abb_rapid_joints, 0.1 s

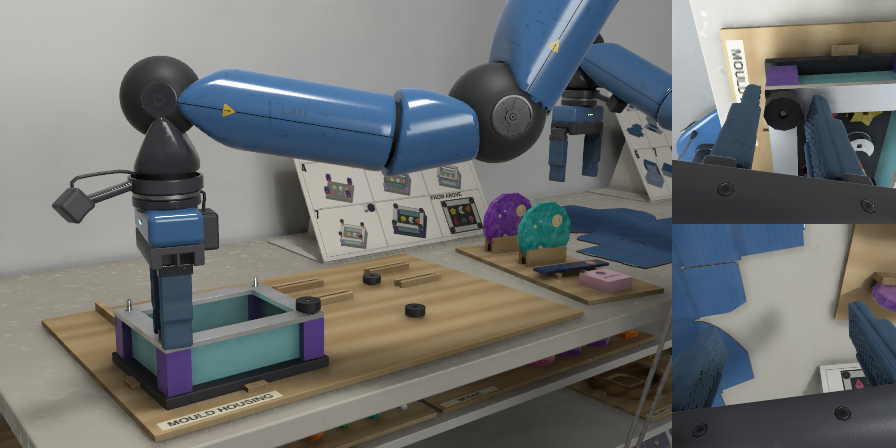R joints 8 11 103 0 -114 -8, 486 -272 141, 0 0 -100, 0 100 0, 94. L joints 59 22 78 0 -100 -166, 330 635 86, 0 0 -100, 96 -29 0, 36. Torso joints 793. Base. Camera -318 960 345, 76 -62 -21, -63 -77 1
T_ROB_R: MoveAbsJ [7.9,10.8,103.5,0.0,-114.3,-7.9], vmax, fine, tool0;
T_ROB_R: g_MoveTo 94.0;
T_ROB_L: MoveAbsJ [59.2,21.8,77.7,0.1,-99.6,-166.2], vmax, fine, tool0;
T_ROB_L: g_MoveTo 36.3;
Set_torso [793.0];
Set_base [0.0,0.0,0.0];

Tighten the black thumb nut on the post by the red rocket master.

T_ROB_L: MoveAbsJ [59.2,21.8,77.7,0.1,-99.7,-153.7], vmax, fine, tool0;
Set_base [0.0,-0.1,0.0];
